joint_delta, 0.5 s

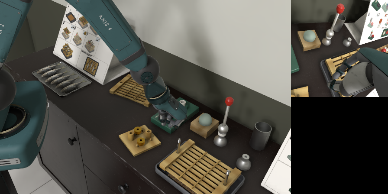R joints 0 21 127 7 25, 513 28 990, -16 26 -95, 91 -34 -25, 0, tips 22 37 125, 21 57 124, 5 41 65. Torso joints 708. Base. Camera 343 -625 1597, 12 79 -60, 99 -15 1

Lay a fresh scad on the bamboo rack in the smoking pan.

R360466547547499501t500500500i500497500m500499499 B500500500
